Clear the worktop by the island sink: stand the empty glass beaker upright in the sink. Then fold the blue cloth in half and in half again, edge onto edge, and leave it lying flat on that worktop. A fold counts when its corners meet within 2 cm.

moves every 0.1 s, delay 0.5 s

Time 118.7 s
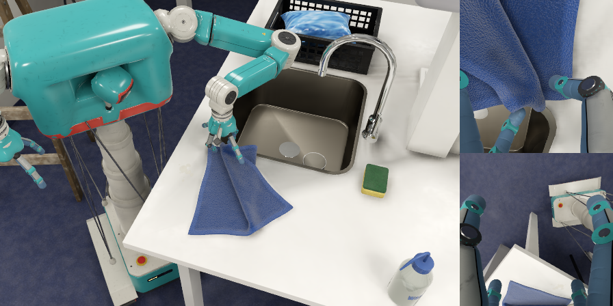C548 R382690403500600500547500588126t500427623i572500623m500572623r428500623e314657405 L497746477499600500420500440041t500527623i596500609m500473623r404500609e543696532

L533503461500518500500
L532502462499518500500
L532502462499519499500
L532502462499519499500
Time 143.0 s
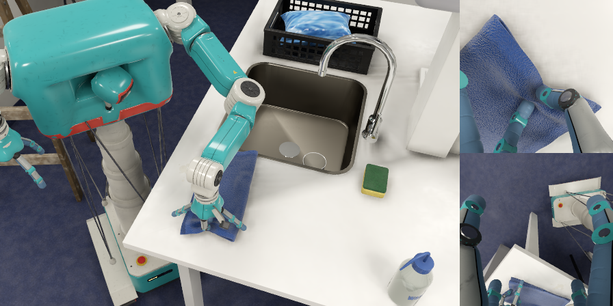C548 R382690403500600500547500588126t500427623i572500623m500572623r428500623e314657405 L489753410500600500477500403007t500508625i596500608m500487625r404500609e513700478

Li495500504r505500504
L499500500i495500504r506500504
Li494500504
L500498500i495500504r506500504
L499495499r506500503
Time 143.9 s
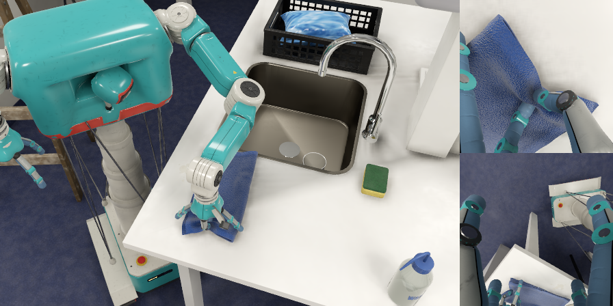C548 R382690403500600500547500588126t500427623i572500623m500572623r428500623e314657405 L489753410500600500477500403002t500505623i587500616m500489624r415500617e512700478

L495493480
L495494482i497500502
L496495487i496500502
hold
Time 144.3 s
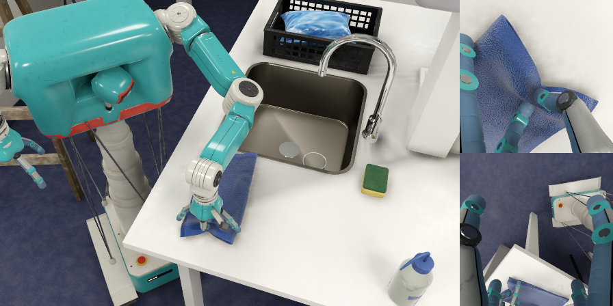C548 R382690403500600500547500588126t500427623i572500623m500572623r428500623e314657405 L488750406500600501477500403002t500505623i582500619m500489624r421500620e509698474

L499498499i499500500
L500498500499500500500i499500500
Li499500500
hold
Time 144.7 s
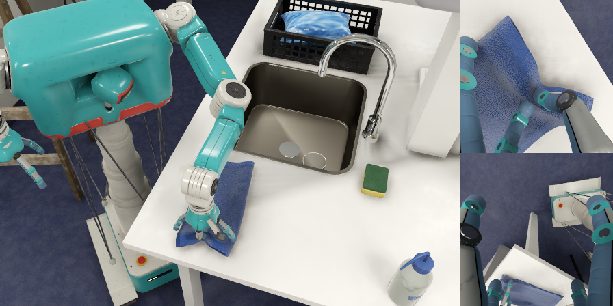C548 R382690403500600500547500588126t500427623i572500623m500572623r428500623e314657405 L486748398500600501477501403002t500505623i580500620m500489624r425500622e500694468

hold
L501491507496500501500
L502481514491500502500
L504475523488500503500
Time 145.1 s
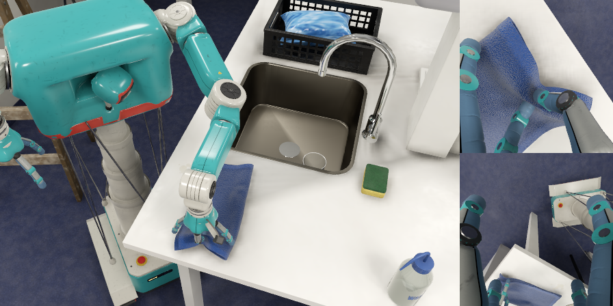C548 R382690403500600500547500588126t500427623i572500623m500572623r428500623e314657405 L486748397500600500477500403002t500505623i577500621m500489624r425500622e500693468

L505472529486500504500
L506472534485500504500
L507475537484500504500
L507480540485500504500e535510547
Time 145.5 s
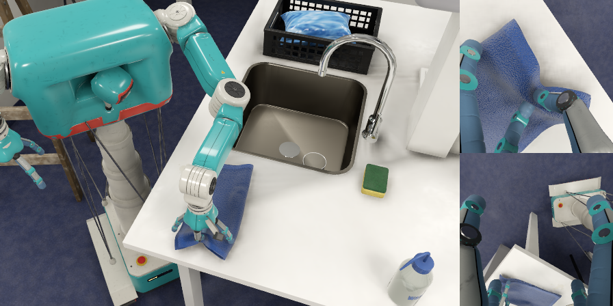C548 R382690403500600501547500588126t500427623i572500623m500572623r428500623e314657405 L486745398499600496477496403002t500505623i575500622m500489624r425500622e502694469

L508484541486501504500e530511549
L508489542487501503500e526511552
L509493543487500503500
L508497538489500503500
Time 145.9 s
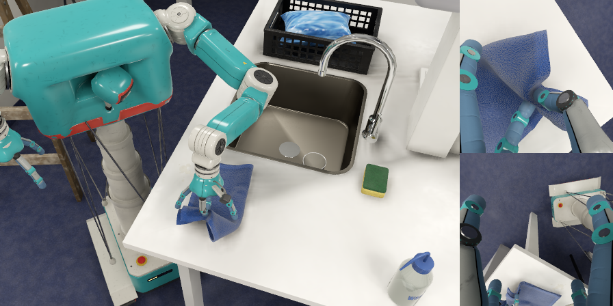C548 R382690403500600501547500588126t500427623i572500623m500572623r428500623e314657405 L489733412494596471478471407002t500505623i575500622m500490623r425500622e526697489

L506498530492501502500
L503498517496501501500
hold
hold
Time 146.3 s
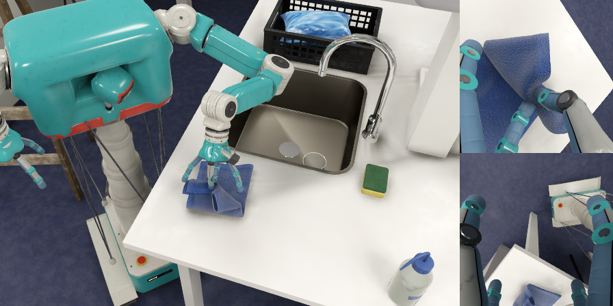C548 R382690403500600501547500588126t500427623i572500623m500572623r428500623e314657405 L492729428490589455479454414002t500505623i575500622m500490623r425500622e535701506

L499499500
hold
hold
hold
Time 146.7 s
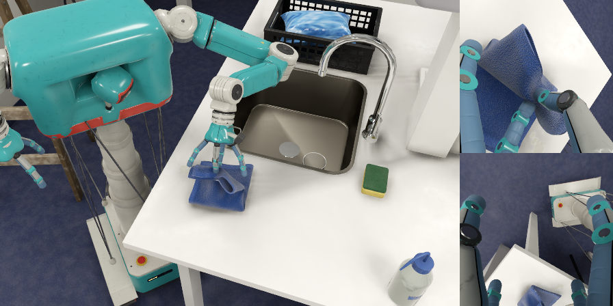C548 R382690403500600500547500588126t500427623i572500623m500572623r428500623e314657405 L494728438487583446480445419002t500506623i575500622m500491623r425500622e541702523

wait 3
L500501510496500501500
L501504520493500502500
L503511525491500502500
L503518524490500502500
L503523519492500502500
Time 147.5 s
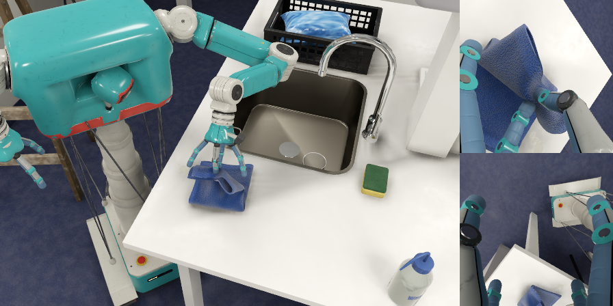C548 R382690403500600500547500588126t500427623i572500623m500572623r428500623e314657405 L494728438487583446480445419002t500506623i575500622m500491623r425500622e540702523

L503525514494500502500
L502524510496500501500
L501520508497500500500
L501511504
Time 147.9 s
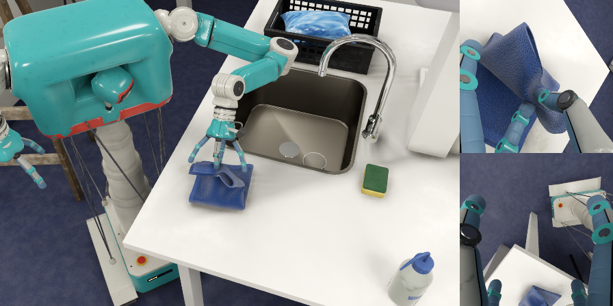C548 R382690404500600500547500588126t500427623i572500623m500572623r428500623e314657405 L495732445485577438482436425002t500506623i575500622m500491623r425500622e541705540

hold
L500500500
hold
hold
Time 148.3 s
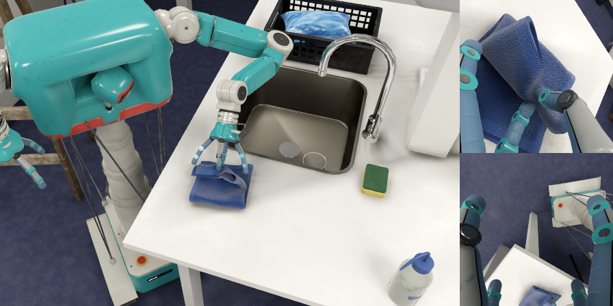C548 R382690403500600500547500588126t500427623i572500623m500572623r428500623e314657405 L495742451484571432483430431002t500506623i575500622m500491623r425500622e538710551

hold
hold
hold
Lt500484490i502500499m500522486r498500499
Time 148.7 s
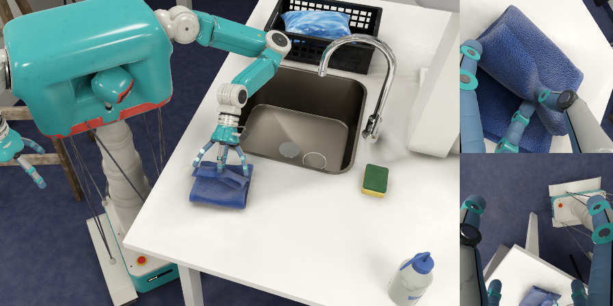C548 R382690403500600500547500588126t500427623i572500623m500572623r428500623e314657405 L496744451484571431483429431002t500506623i575500622m500491623r425500622e538711551

Lt500494495i509500495m500511493r490500495
Lt500505499i514500492m500499499r485500492
Lt500508500i516500490m500494501
Lt500508500i514500490m500493501r489500492
Lt500506500m500494501
Lt500502500m500498500r495500495
Lr495500496
L500493503
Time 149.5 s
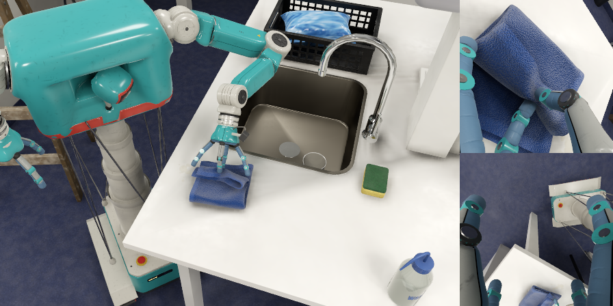C548 R382690403500600500547500588126t500427623i572500623m500572623r428500623e314657405 L496744451484571431483430431005t500509623i585500617m500490622r414500617e538711551

L501484508
L501478509504500499500e509478499
L500476506510500498500e511476484
L499478500514500497500e510480471
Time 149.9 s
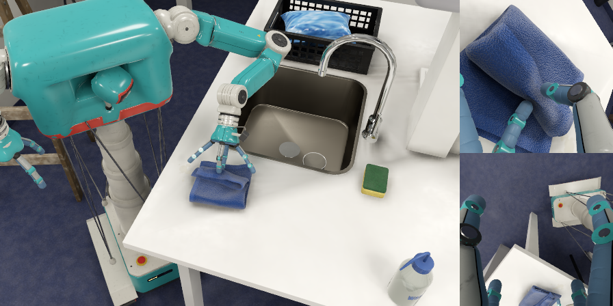C548 R382690403500600500547500588126t500427623i572500623m500572623r428500623e314657405 L496744451484571431483429431018t500516623i595500609m500485623r407500611e538711551

L498482497516500496500
L498486496515500496500
L499490497511500497500
L499493499507500498500
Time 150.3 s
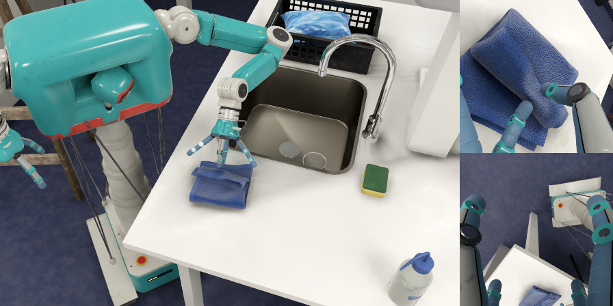C548 R382690404500600500547500588126t500427623i572500623m500572623r428500623e314657405 L496738454484574434482433428017t500515623i596500609m500485623r403500608e541703550

hold
L499498500501500500500
hold
L500499501
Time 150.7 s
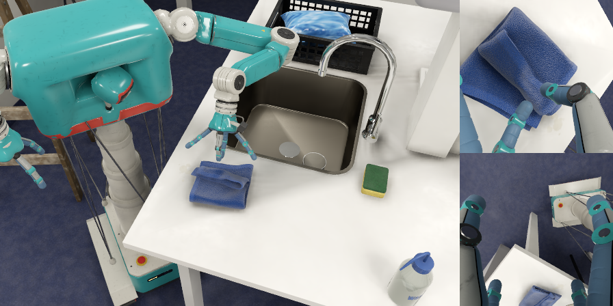C548 R382690403500600500547500588126t500427623i572500623m500572623r428500623e314657405 L496732453488586450480449417017t500515623i596500609m500485623r403500608e543699538

hold
L500499500
L499500496504500499500
L498502492510500498500
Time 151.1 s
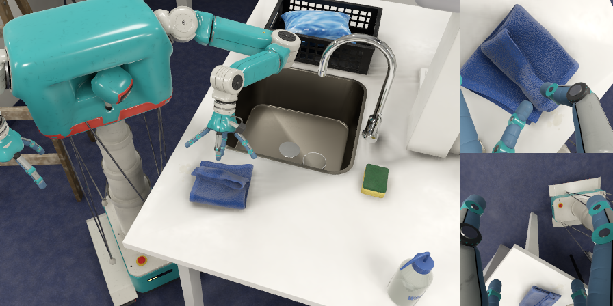C548 R382690403500600500547500588126t500427623i572500623m500572623r428500623e314657405 L496731453490589456479455413017t500515623i596500609m500485623r403500608e543697533

L497504487514500497500
L496506485516500496500
L496506485518500495500
L496506485518500495500
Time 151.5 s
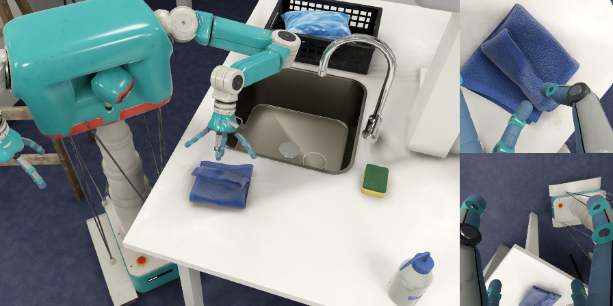C548 R382690403500600500547500588126t500427623i572500623m500572623r428500623e314657405 L496731453490589456479455413017t500515623i596500609m500485623r403500608e543697533

L495506484518500495500
L495508484517500495500e484486461
L496512486515500496500e486483468
L498515488512500497500e487488475
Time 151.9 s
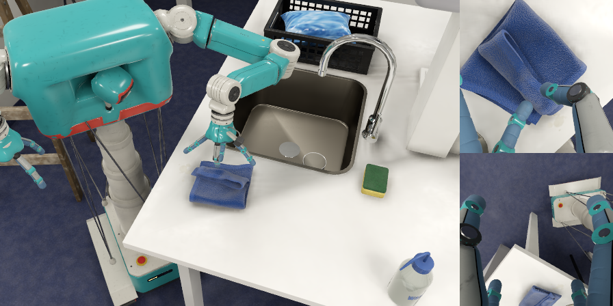C548 R382690403500600500547500588126t500427623i572500623m500572623r428500623e314657405 L495734447494597477477476406017t500515623i596500609m500485623r403500608e539697513

L498518492e490499485
L498518495
L499511499500500500500
L500503500
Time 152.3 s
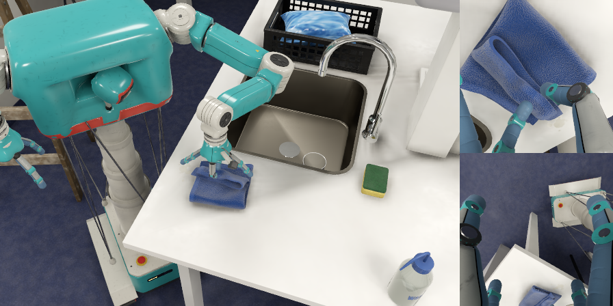C548 R382690403500600500547500588126t500427623i572500623m500572623r428500623e314657405 L493738441501600503477504403017t500515623i596500609m500485623r403500608e532692496

hold
hold
L500499501
L500503501
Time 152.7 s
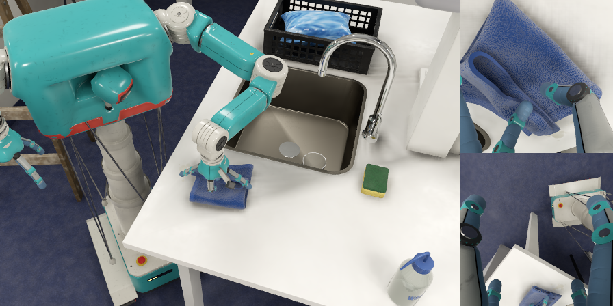C548 R382690403500600500547500588126t500427623i572500623m500572623r428500623e314657405 L493746438503599512477512404017t500515623i596500609m500485623r403500608e529693492

L500507501
L499509501
L499509501
L500506501
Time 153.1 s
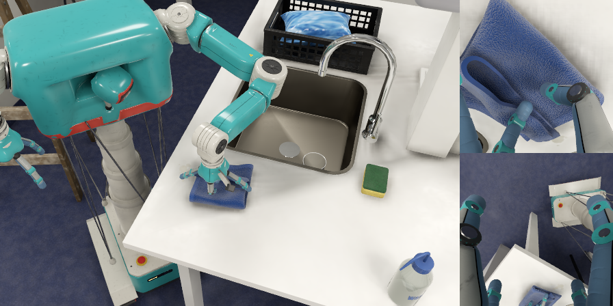C548 R382690403500600500547500588126t500427623i572500623m500572623r428500623e314657405 L493746438503599512477512404017t500515623i596500609m500485623r403500608e529693492

L500502501
hold
hold
hold
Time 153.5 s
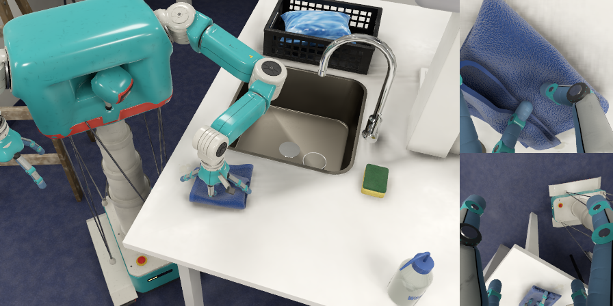C548 R382690403500600500547500588126t500427623i572500623m500572623r428500623e314657405 L493749438503599512477512404017t500515623i596500609m500485623r403500608e529695493

hold
L500500501
hold
Lt500500501
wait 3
L500500502t500505500m500496500
L501500508497500501500t500515500m500486500
L503499515494500501500t500526499m500475500
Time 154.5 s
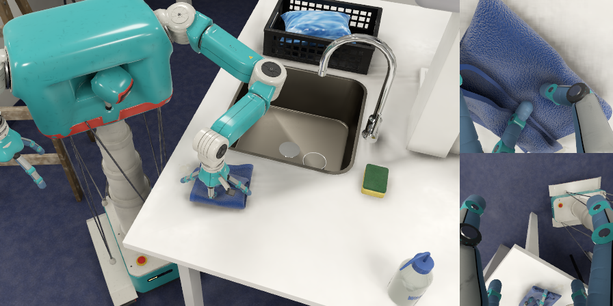C548 R382690403500600500547500588126t500427623i572500623m500572623r428500623e314657405 L493751438503599512477512404016t500514623i596500609m500485623r403500608e529696493

L505499520495500501500t500536497m500463498
L505500520496500501500t500542494m500456495
L504500518t500544492m500452491
L504499516498500500500t500533493m500461490
L502499510t500521495m500476493
Lt500509498m500506504
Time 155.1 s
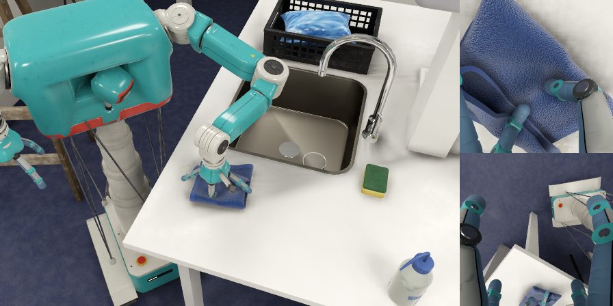C548 R382690403500600500547500588126t500427623i572500623m500572623r428500623e314657405 L494751442502600507477507403044t500530623i596500609m500472623r403500608e533696499

L500498501t500497502m500516507
Lt500488505m500518507
Lt500483506
L499493501t500488505m500506502
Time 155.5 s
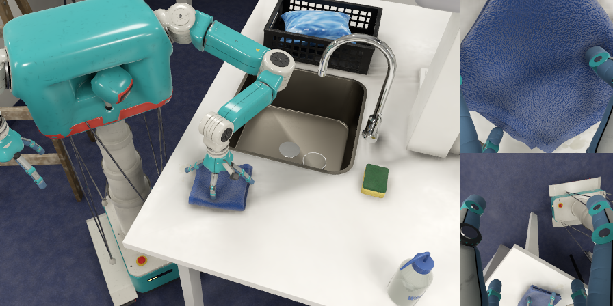C548 R382690403500600500547500588126t500427623i572500623m500572623r428500623e314657405 L495751448501600503477504403126t500572617i596500609m500427617r403500608e536696505

L499486501t500488504i499500501m500515502r502500501
L500483501t500484503i497500502m500525501r504500504
L500483500t500481502i495500504m500530499r505500504
L500488500t500503499i501500500m500491499r498500499
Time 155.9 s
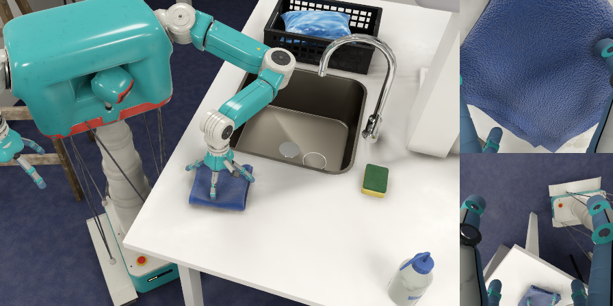C548 R382690403500600500547500588126t500427623i572500623m500572623r428500623e314657405 L496751449501600503477503403126t500575618i596500609m500433621r403500608e537696506

Li501500499
Li503500498
Li501500499
hold
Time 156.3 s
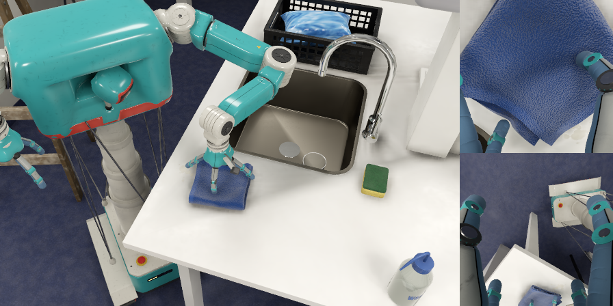C548 R382690403500600500547500588126t500427623i572500623m500572623r428500623e314657405 L496746449501600503476503403097t500558624i595500609m500448624r405500610e537693506

L499499501
hold
L499499501500499500500t500492500m500505500
L499498502500495500500t500486500m500512500
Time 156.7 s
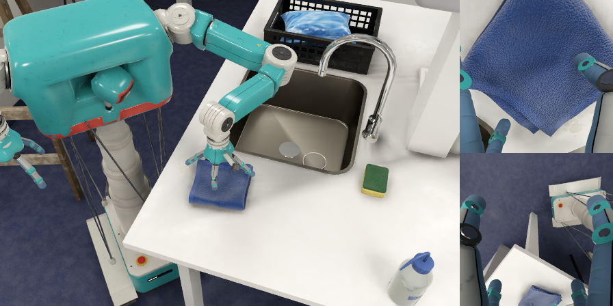C548 R382690403500600500547500588126t500427623i572500623m500572623r428500623e314657405 L496744449501600503476503403103t500560623i594500610m500443624r404500609e537692506

L498497503500489500500m500512500
L498497504499485500500m500512500
L497497504499483500500m500512500
L497496505499481500500t500498500m500511500
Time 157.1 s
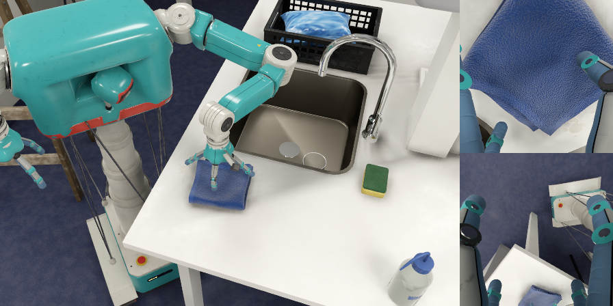C548 R382690403500600500547500588126t500427623i572500623m500572623r428500623e314657405 L496744449501600503477503403108t500561623i595500610m500440623r404500609e537692506

L497496505499481500500t500496500m500505500
L497497505500481500500t500493500m500505500
L497497505500481500500t500499500m500502500
L497497504499482500500t500496500i500500499m500510499r501500501
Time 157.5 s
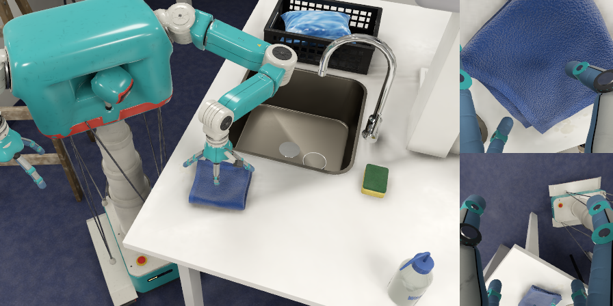C548 R382690403500600500547500588126t500427623i572500623m500572623r428500623e314657405 L495743450501600503494503400082t500547623i595500610m500452623r404500609e537692506

L497497504499482500500t500497500i501500499m500501500r500500499
L497497505499481500500t500494499m500506499r501500500
L497497505499481500500t500487498i500500499m500513497r504500503
L497497505499482500500t500498500i503500497m500497500r499500499
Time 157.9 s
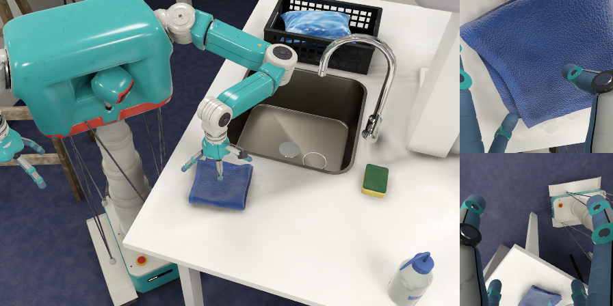C548 R382690403500600500547500588126t500427623i572500623m500572623r428500623e314657405 L493742452500600502526502403068t500542623i595500610m500461623r404500609e538693507

L497497506499482501500r499500500
L497498506499481501500i502500498m500491502
L496498505499481501500i502500498r499500499
L496499505499482501500
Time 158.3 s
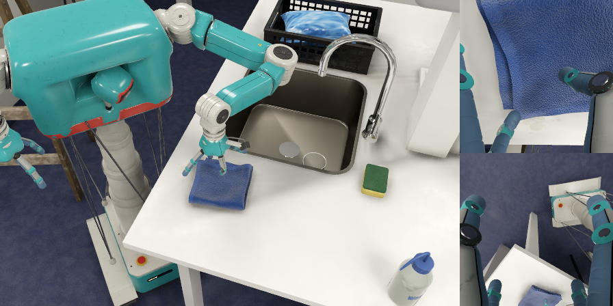C548 R382690403500600500547500588126t500427623i572500623m500572623r428500623e314657405 L492741454500600501551500414055t500536622i593500611m500468622r405500609e538694508

L496499506499482501500i505500496
L496499507499481501500
L496499507499481501500r498500498
L496500506498482501500r498500498
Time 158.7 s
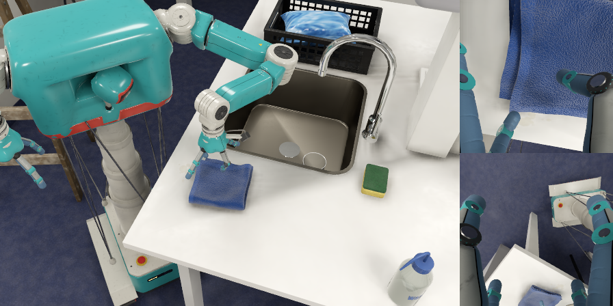C548 R382690403500600500547500588126t500427623i572500623m500572623r428500623e314657405 L491741456499600499573500432061t500537623i592500612m500463623r404500609e539695510

L496501506498482501500r498500498
L496501507498481501500r498500498
L496500507498481501500r498500498
L495500507498482502500r498500498
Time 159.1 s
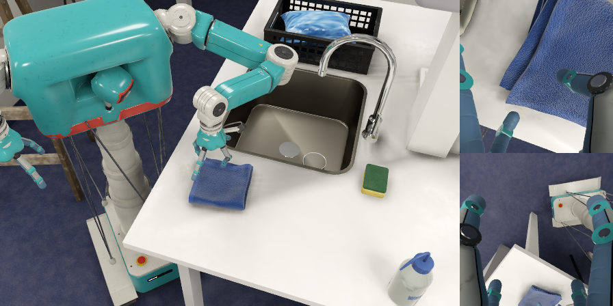C548 R382690403500600500547500588126t500427623i572500623m500572623r428500623e314657405 L489741458498600497589500455061t500537623i595500610m500463623r407500612e539696512

L495501507498482502500
L496501507498481502500
L496501507498481501500r496500497
L495500507498482501500
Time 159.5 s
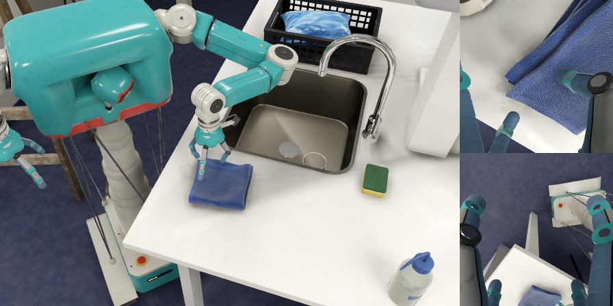C548 R382690403500600500547500588126t500427623i572500623m500572623r428500623e314657405 L488742461498600494598501481061t500537623i596500609m500463623r409500613e539698514

L495501507499482502500
L496501507498481502500r497500497
L496501507498482501500r497500497
L496500507498485501500r497500497
